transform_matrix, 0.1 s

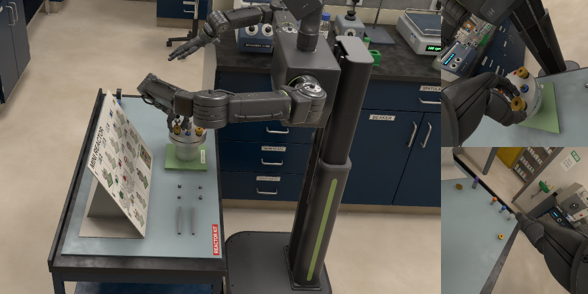R 408 -371 208, 0 -1 -100, 100 1 0, 23, tips 46 87 62, 23 120 82, 4 125 91, -15 122 82, -33 103 72. L 451 38 168, 0 0 -100, 82 58 0, 29, tips 14 -18 104, 20 -60 105, 5 -60 105, -8 -35 49, -18 -34 44. Base. Camera 452 1534 1146, -8 -82 -57, -100 4 8
right matrix: -0.005 1.000 0.002 0.408 1.000 0.005 -0.007 -0.371 -0.007 0.002 -1.000 0.208; gripper: 0.023; thumb: 0.046 0.087 0.062; index: 0.023 0.120 0.082; middle: 0.004 0.125 0.091; ring: -0.015 0.122 0.082; little: -0.033 0.103 0.072
left matrix: -0.577 0.816 0.003 0.451 0.816 0.577 0.002 0.038 -0.001 0.004 -1.000 0.168; gripper: 0.029; thumb: 0.014 -0.018 0.104; index: 0.020 -0.060 0.105; middle: 0.005 -0.060 0.105; ring: -0.008 -0.035 0.049; little: -0.018 -0.034 0.044
base: 0.000 0.000 0.000

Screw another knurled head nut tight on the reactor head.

right matrix: -0.005 1.000 0.002 0.408 1.000 0.005 -0.009 -0.371 -0.009 0.002 -1.000 0.208; middle: 0.004 0.128 0.086; little: -0.034 0.102 0.072
left matrix: -0.814 0.580 0.001 0.451 0.580 0.814 0.004 0.038 0.001 0.004 -1.000 0.167; gripper: 0.030; thumb: 0.013 -0.018 0.104; middle: 0.005 -0.061 0.105; ring: -0.008 -0.034 0.054; little: -0.018 -0.033 0.047
